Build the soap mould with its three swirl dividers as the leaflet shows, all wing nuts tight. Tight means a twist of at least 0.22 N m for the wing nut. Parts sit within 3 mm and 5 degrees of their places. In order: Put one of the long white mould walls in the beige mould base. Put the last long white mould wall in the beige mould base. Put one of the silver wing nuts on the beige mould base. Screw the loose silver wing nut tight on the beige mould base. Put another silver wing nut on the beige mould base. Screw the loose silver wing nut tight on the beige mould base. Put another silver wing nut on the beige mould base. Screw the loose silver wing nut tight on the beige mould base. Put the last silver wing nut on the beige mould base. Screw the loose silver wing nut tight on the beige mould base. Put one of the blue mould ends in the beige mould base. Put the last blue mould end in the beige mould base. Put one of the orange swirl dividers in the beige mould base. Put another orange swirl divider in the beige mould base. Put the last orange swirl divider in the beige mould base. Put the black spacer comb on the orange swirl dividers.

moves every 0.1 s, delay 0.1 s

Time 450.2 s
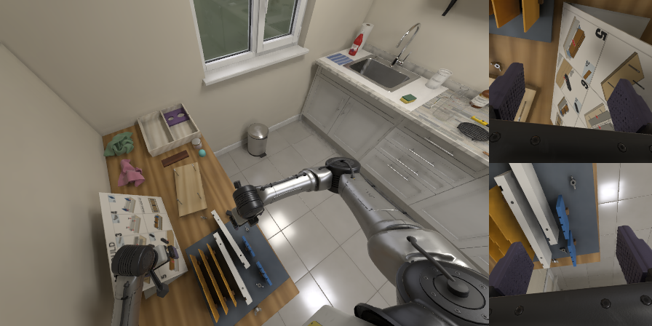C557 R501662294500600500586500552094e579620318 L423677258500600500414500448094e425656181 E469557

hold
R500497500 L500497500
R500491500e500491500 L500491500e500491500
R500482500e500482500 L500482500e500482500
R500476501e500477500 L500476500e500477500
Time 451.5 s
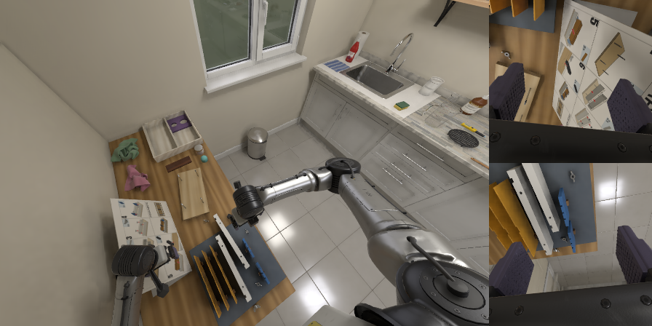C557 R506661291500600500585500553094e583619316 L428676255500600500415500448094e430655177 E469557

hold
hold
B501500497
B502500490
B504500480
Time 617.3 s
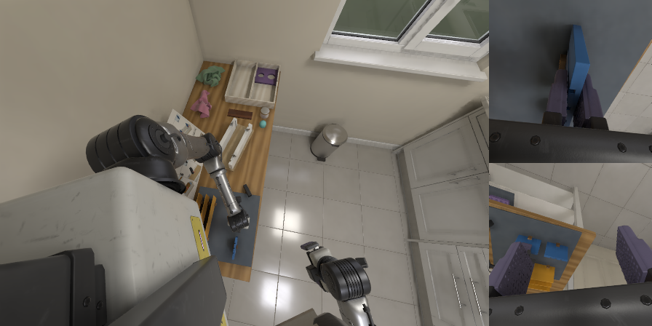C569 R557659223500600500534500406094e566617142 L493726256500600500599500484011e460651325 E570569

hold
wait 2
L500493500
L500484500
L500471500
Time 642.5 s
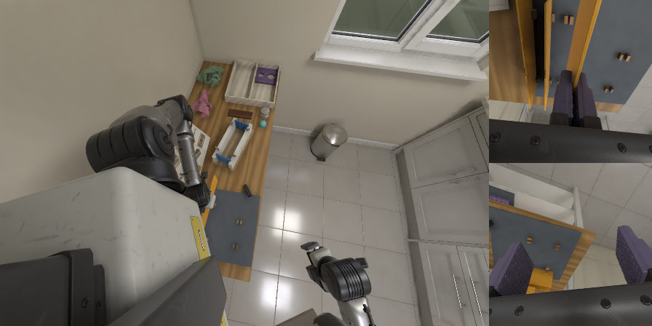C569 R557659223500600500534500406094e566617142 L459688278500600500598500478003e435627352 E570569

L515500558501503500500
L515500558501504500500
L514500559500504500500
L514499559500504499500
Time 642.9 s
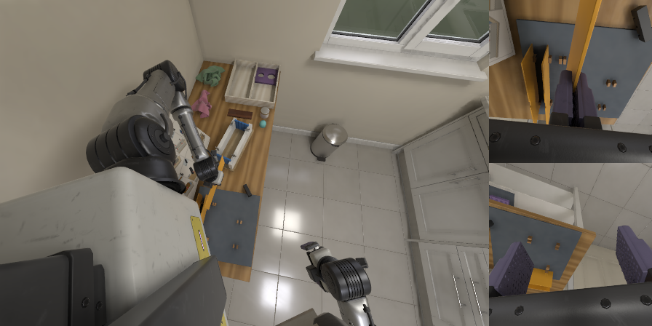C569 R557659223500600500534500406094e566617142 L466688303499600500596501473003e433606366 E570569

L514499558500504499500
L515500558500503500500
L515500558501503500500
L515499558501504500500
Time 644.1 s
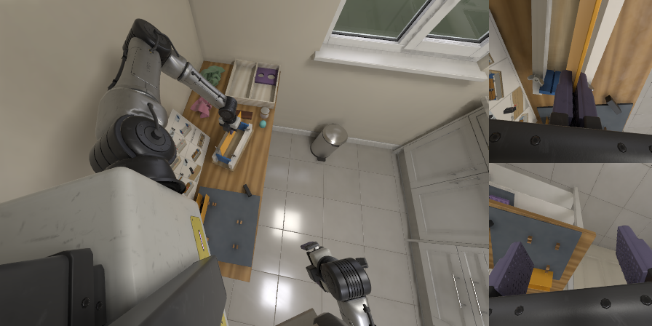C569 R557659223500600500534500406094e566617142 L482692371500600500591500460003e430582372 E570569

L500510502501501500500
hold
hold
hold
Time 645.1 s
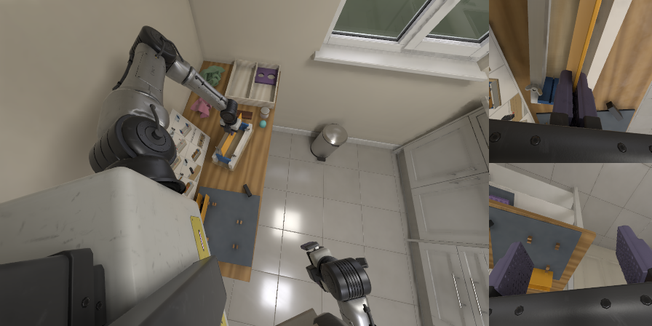C569 R557659223500600500534500406094e566617142 L483697372500600500591500460003e432586372 E570569

L500504500
L500503500
hold
hold
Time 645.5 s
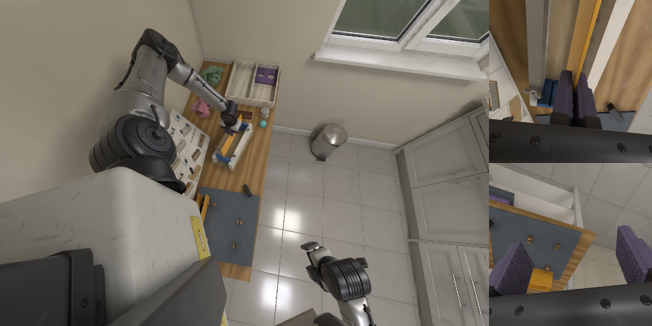C569 R557659223500600500534500406094e566617142 L483699371500600500591500460003e433588372 E570569

L500506500
L500514500e508508500
L500524499
L500529500
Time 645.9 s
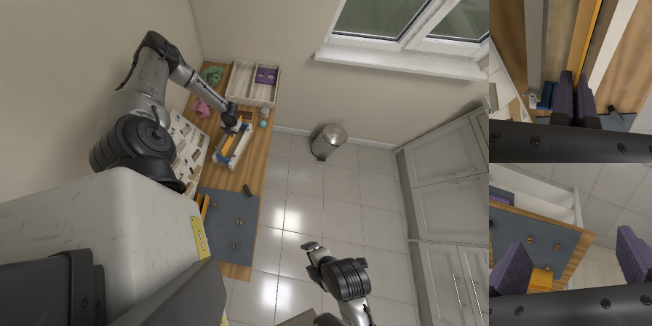C569 R557659223500600500534500406094e566617142 L482700372500600500591500460003e434589372 E570569

L500532499
L500529500
L500521500
L500512500
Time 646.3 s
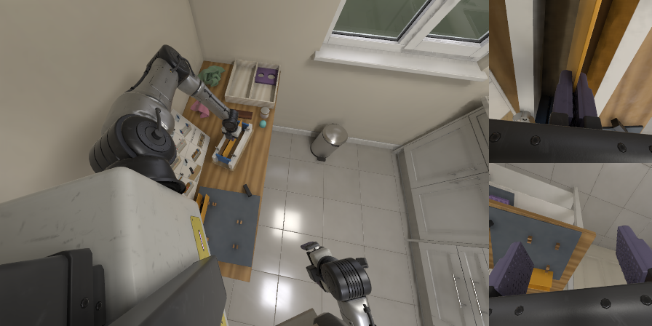C569 R557659223500600500534500406094e566617142 L483714372500600500591500460003e439599370 E570569

L500505500
hold
L500501499500500500500
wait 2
L500501499500500500514
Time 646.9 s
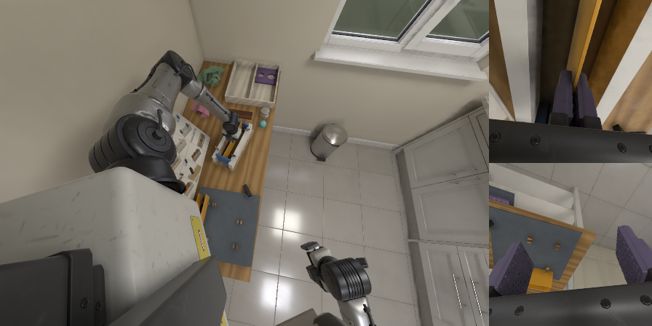C569 R557659223500600500534500406094e566617142 L483717372500600500591500459003e440601369 E570569

L500501499500500500507
hold
L500501500
hold
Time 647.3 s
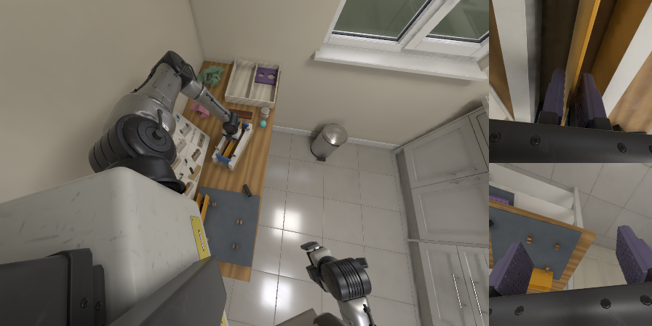C569 R557659223500600500534500406094e566617142 L483717371500600500591500459017e440601369 E570569

hold
hold
hold
hold
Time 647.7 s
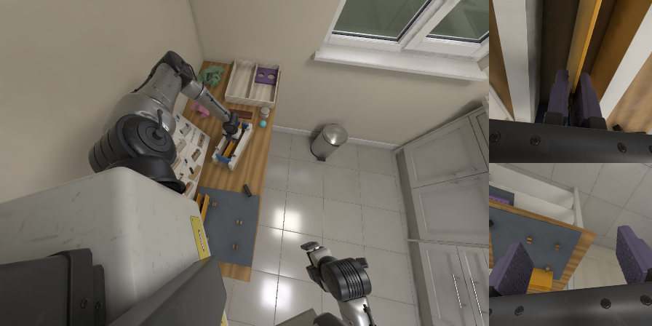C569 R557659223500600500534500406094e566617142 L483717371500600500591500459009e441601369 E570569

L500493500
L499485499
L498473497
L496468491500499500500
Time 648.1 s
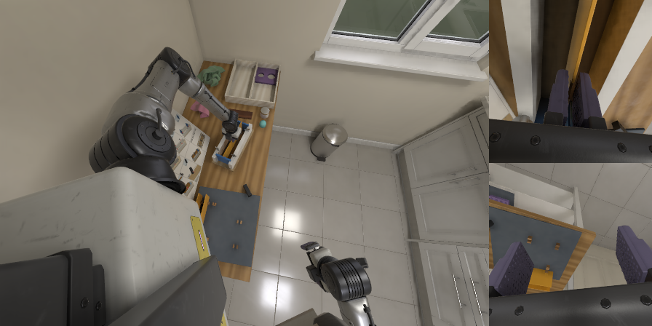C569 R557659223500600500534500406094e566617142 L482714371500600500591500459009e439599370 E570569

L490474477500498500500
L483486461499497500511
L478496450499497500500
L476499447500497500500
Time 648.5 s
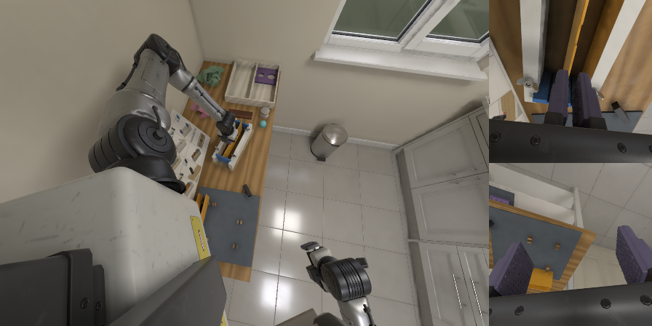C569 R557659223500600500534500406094e566617142 L479704362500600500592500462009e433591371 E570569

L476500445500496500500
L476501445500496500500
L477501445499497500500
L476500445499497500500
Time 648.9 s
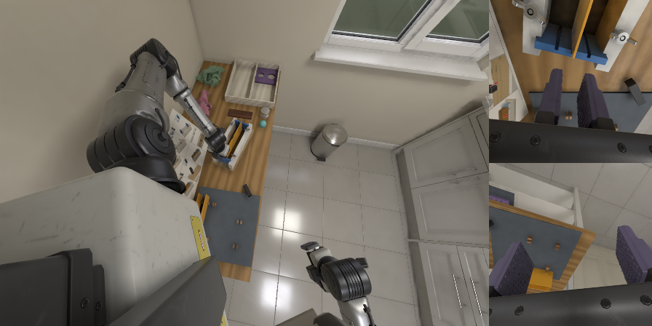C569 R557659223500600500534500406094e566617142 L467704336500600501594500467020e430592370 E570569

L476500445500496500500
L476500445500496500500
L477500445500496500500
L477500446500496500500
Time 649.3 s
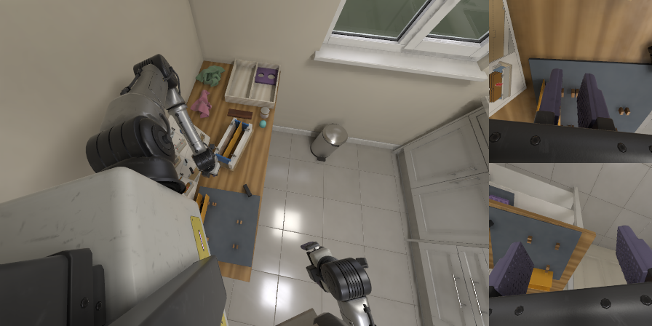C569 R557659223500600500534500406094e566617142 L457704313500600500596500472020e428601366 E570569

L476501446499497500500e497533482
L476501445499497501500
L477500446500497500500
L476500445500496500500
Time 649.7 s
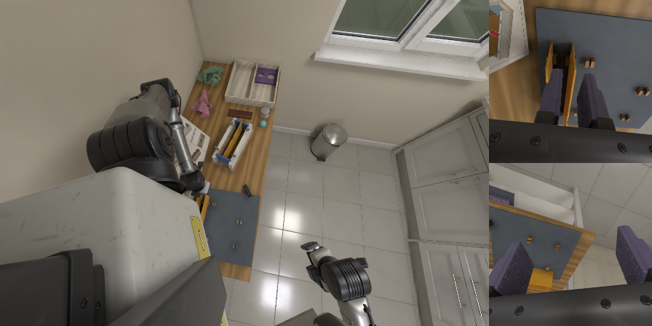C569 R557659223500600500534500406094e566617142 L447704290500600500597500477020e426615359 E570569

L475500446500496500500
L477501448500497500500
L481508455500497500500
L486515466
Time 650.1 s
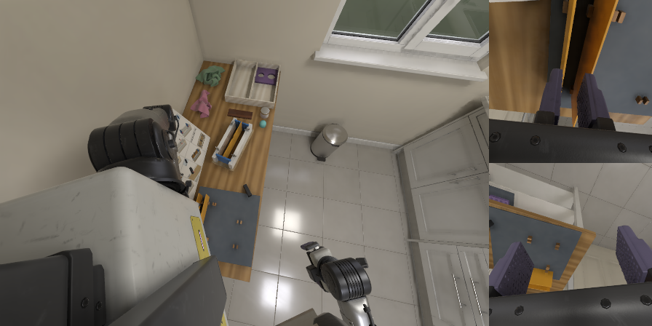C569 R557659223500600500534500406094e566617142 L437704268500600500598500482020e421630345 E570569

L492517481
L496515492
L499510499
hold
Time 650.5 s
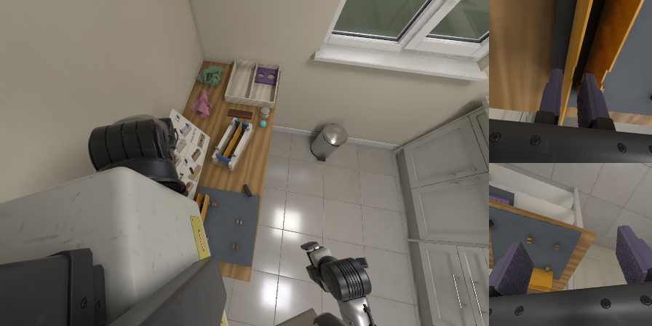C569 R557659223500600500534500406094e566617142 L434711260500600500599500483020e419637336 E570569

hold
hold
L501504500500499501500
L501509501
L502515501
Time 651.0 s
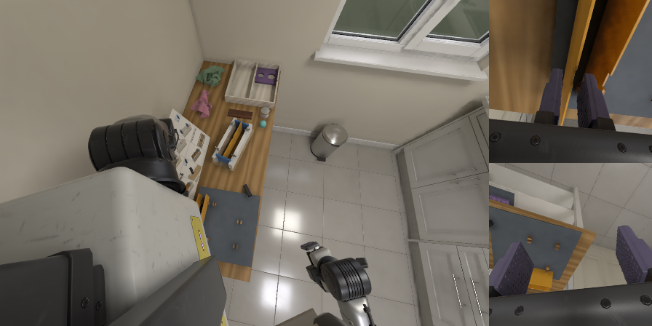C569 R557659223500600500534500406094e566617142 L434713260499600500599501484020e419638336 E570569

L501518500
L501517499
L500512500
L500506501
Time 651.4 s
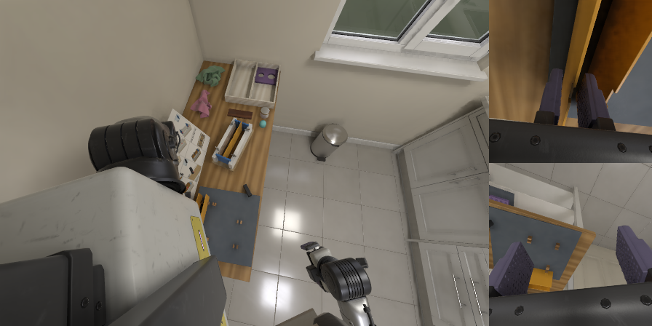C569 R557659223500600500534500406094e566617142 L435719260499600500599501484020e420640334 E570569

hold
hold
L500500500500499500480
Le504500501
hold
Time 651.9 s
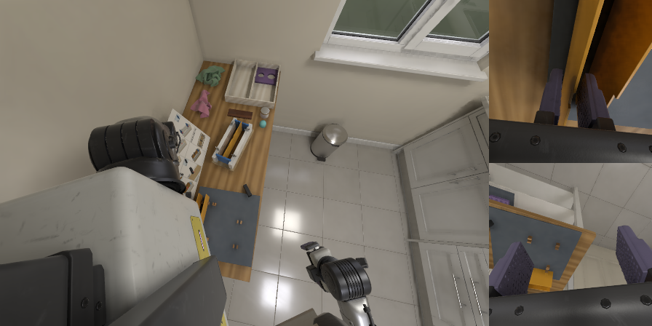C569 R557659223500600500534500406094e566617142 L435720261499600500599501485020e420640333 E570569

L500500500
hold
hold
hold
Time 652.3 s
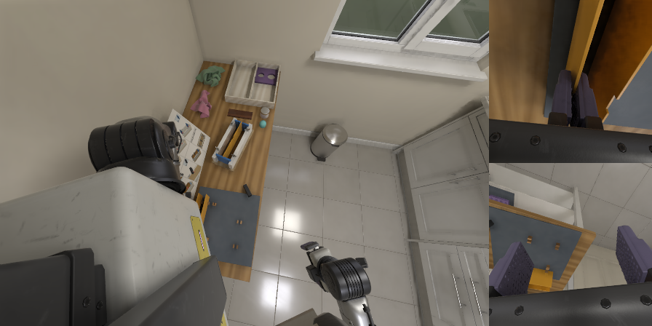C569 R557659223500600500534500406094e566617142 L435721261499600500599501485004e422640333 E570569

hold
L500493500
L500485500500500500500
L500473500
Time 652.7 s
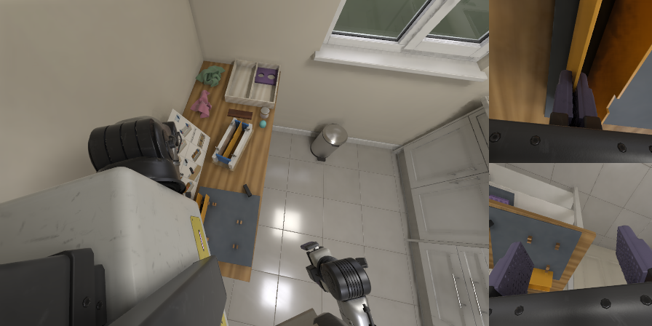C569 R557659223500600500534500406094e566617142 L435720261499600500599501485003e421640334 E570569

L500464500
L500457501
L502455504
L506457513500501500500
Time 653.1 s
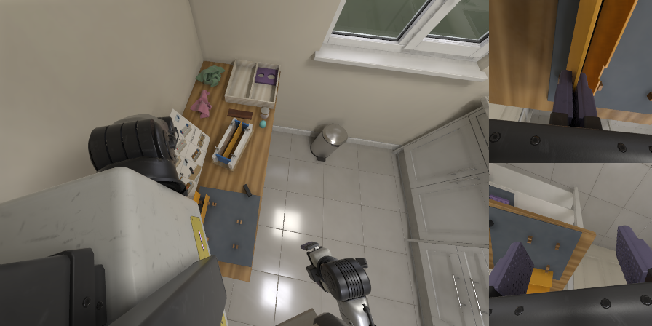C569 R557659223500600500534500406094e566617142 L435706261499600500599501485003e419636337 E570569

L509462524500502500500
L514472537500502500500
L517483546500503500500
L520493552500504500500
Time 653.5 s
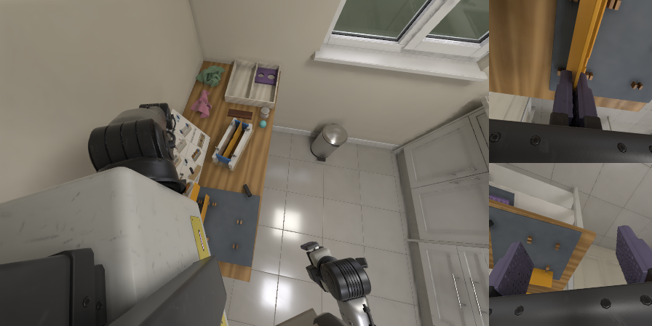C569 R557659223500600500534500406094e566617142 L437691268499600500599501483003e419626348 E570569

L521498553500504500500
L521500553500503499500
L520500553501503499500
L520500554501504500500
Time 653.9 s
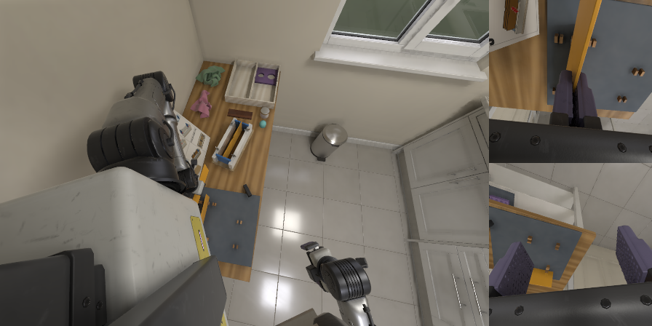C569 R557659223500600500534500406094e566617142 L447688292499600500597501477003e423607362 E570569

L521500554500504500500
L521499553500503500500
L520499553500503500500
L520500553500504499500
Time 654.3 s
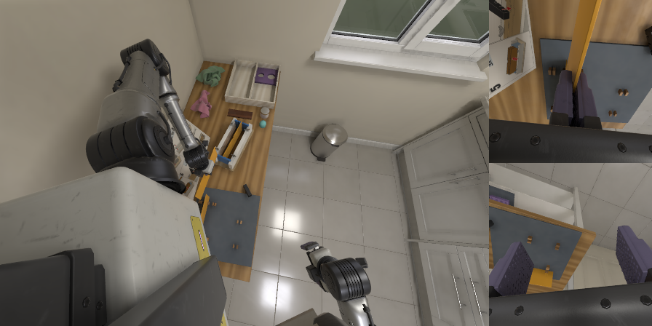C569 R557659223500600500534500406094e566617142 L454688312499600500596501473003e424589369 E570569

L520500554501504499500
L520500554501504500500
L520499553500503500500
L520499553500503500500
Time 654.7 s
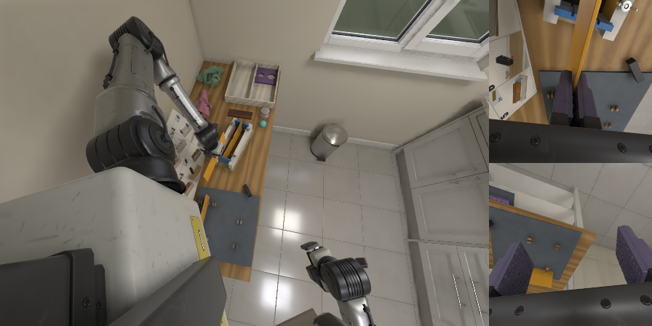C569 R557659223500600500534500406094e566617142 L463688334500600500595500468003e424579371 E570569

L521500553500504500500
L521500553501504500500
L519501551501503500500
L516508542500503499500
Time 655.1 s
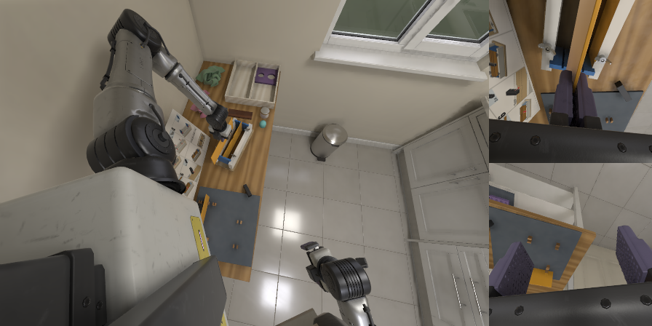C569 R557659223500600500534500406094e566617142 L473688360499600500593500462003e425577371 E570569

L512515530
L507517517501501500500
L502515507501501500500
L500510501
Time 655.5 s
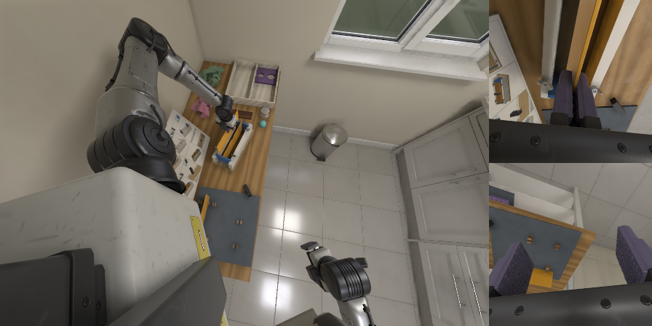C569 R557659223500600500534500406094e566617142 L478692373500600500592500460003e428582372 E570569

hold
hold
L499499500
hold
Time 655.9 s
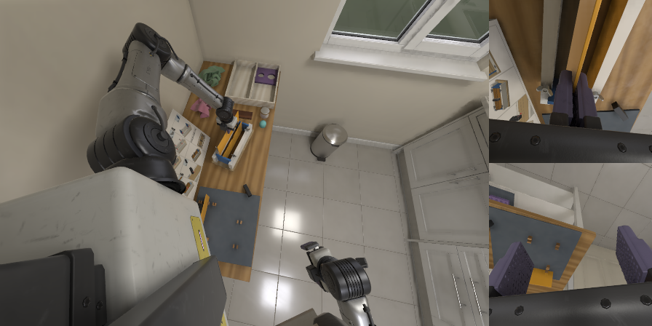C569 R557659223500600500534500406094e566617142 L478695374500600500591500459003e429584371 E570569

hold
L500501500
L500503500
L499505500
L499506500
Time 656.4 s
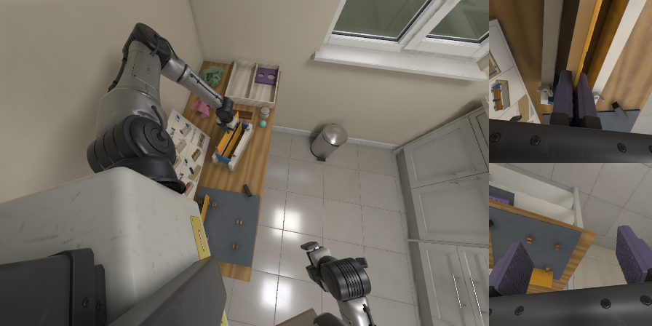C569 R557659223500600500534500406094e566617142 L478696374500600500591500459003e429584371 E570569

L500505500
L501504500
L500503500
L500501500
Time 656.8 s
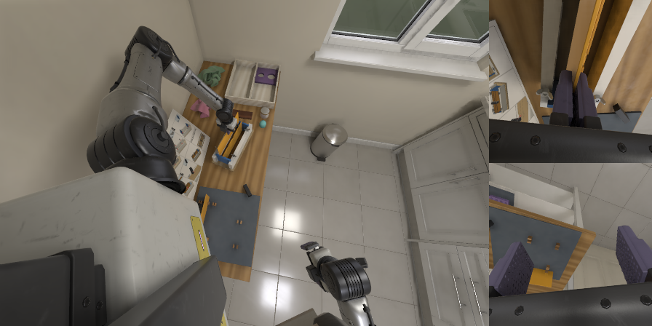C569 R557659223500600500534500406094e566617142 L478698374500600500591500459003e429586371 E570569

hold
hold
hold
L500506500
L500514500
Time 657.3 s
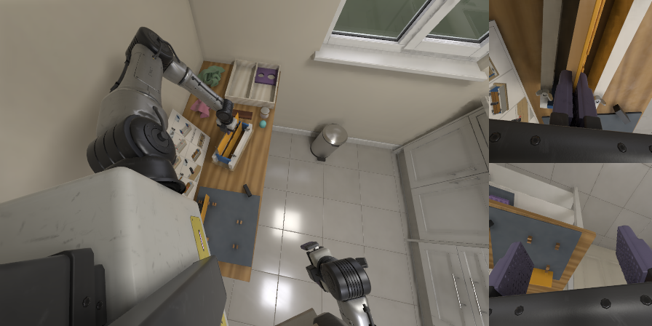C569 R557659223500600500534500406094e566617142 L478699374500600500591500459003e429586371 E570569

L500524500
L500529500e512522497
L500532500
L500529500
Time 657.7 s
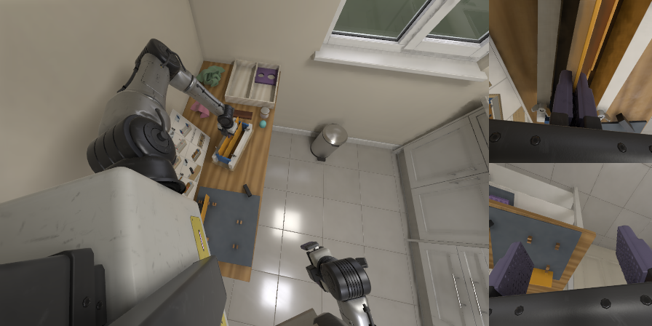C569 R557659223500600500534500406094e566617142 L478709374500600500591500459003e432593370 E570569

L499522500
L499513500
hold
L500501500
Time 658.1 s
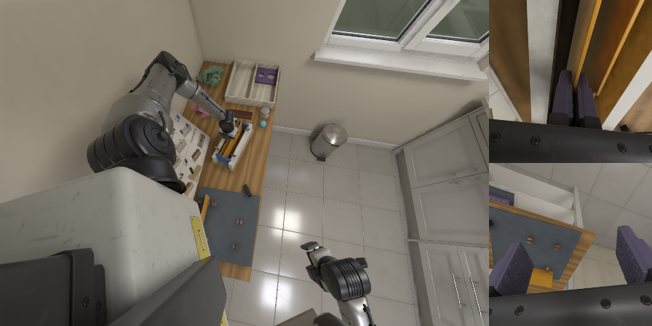C569 R557659223500600500534500406094e566617142 L478717374500600500591500459003e436601368 E570569

hold
hold
L500501500500500500514
L500501500500500500507
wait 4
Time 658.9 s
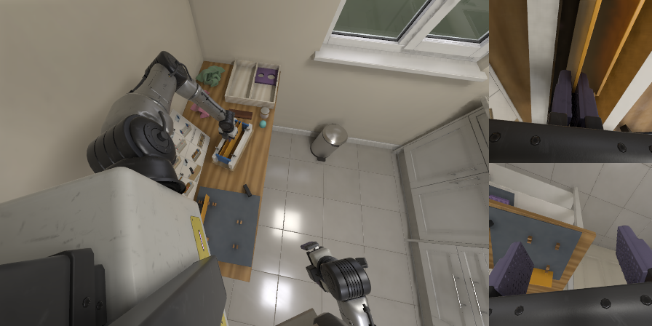C569 R557659223500600500534500406094e566617142 L478717374500600500591500459009e436601368 E570569

hold
hold
L501493500
L500484499
L499473497
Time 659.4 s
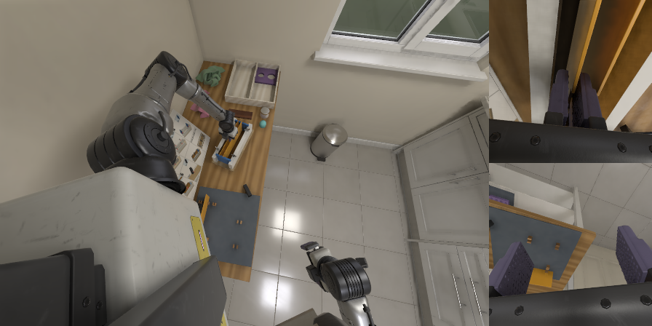C569 R557659223500600500534500406094e566617142 L478717374500600500591500459009e436601368 E570569

L497468490
L493475476500498500500
L488486461500497500511
L485496449499497500500
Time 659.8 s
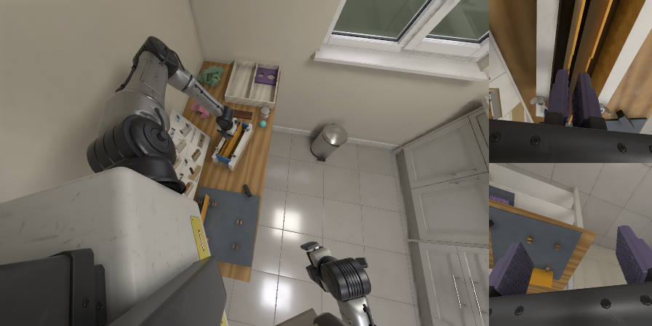C569 R557659223500600500534500406094e566617142 L477706371500600501591500459009e431591370 E570569

L484499444499497500500
L483500443500496501500
L483500443500496500500
L484501443499496500500
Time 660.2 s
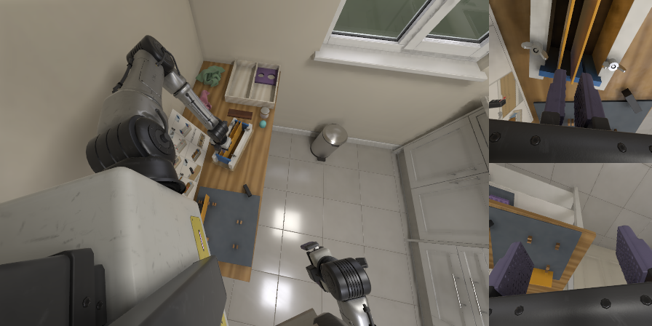C569 R557659223500600500534500406094e566617142 L470704347500600501594500465018e428591370 E570569

L484501443499496500500
L484500443500496500500
L483500443500496500500
L483500443500497500500
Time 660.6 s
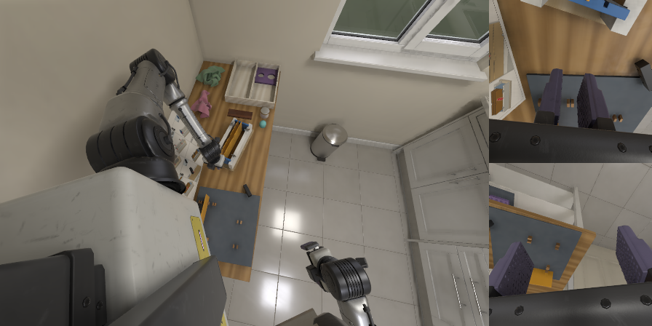C569 R557659223500600500534500406094e566617142 L463704323500600500595500470020e426599367 E570569

L484500443500497500500
L483500443499496500500
L483501443499496500500e497537477
L483501444500496501500
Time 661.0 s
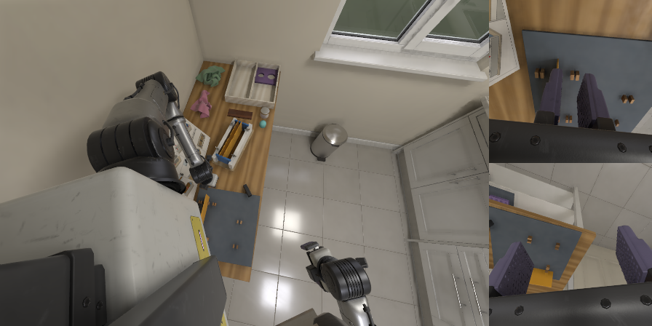C569 R557659223500600500534500406094e566617142 L456704299500600500597500475020e424613359 E570569

L484500443500497500500
L483500443500497500500
L484501445500497500500
L487508454500497500500
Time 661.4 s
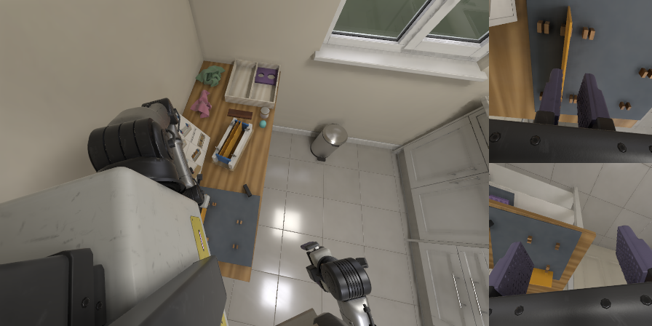C569 R557659223500600500534500406094e566617142 L449704275500600500598500480020e421629346 E570569

L490515465500497500500
L494518481
L498515492
L500509499
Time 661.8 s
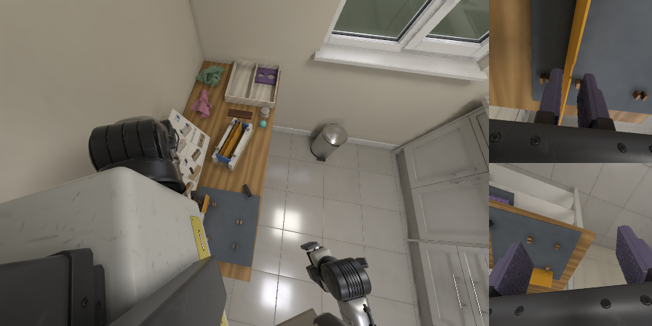C569 R557659223500600500534500406094e566617142 L444709259500600500599500484020e419639333 E570569

hold
hold
hold
L500504501
L501509501500500501500
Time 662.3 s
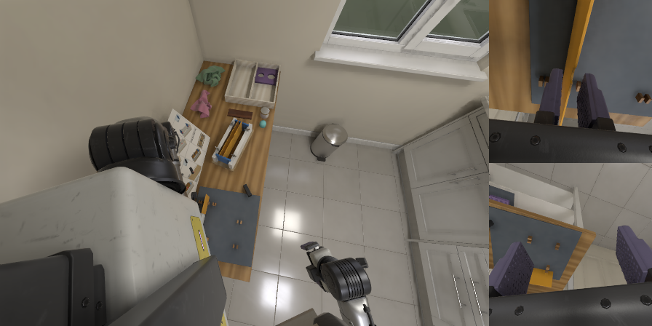C569 R557659223500600500534500406094e566617142 L444711259500600500599500484020e419640332 E570569

L501515501
L500519500
L499517500
L500512500
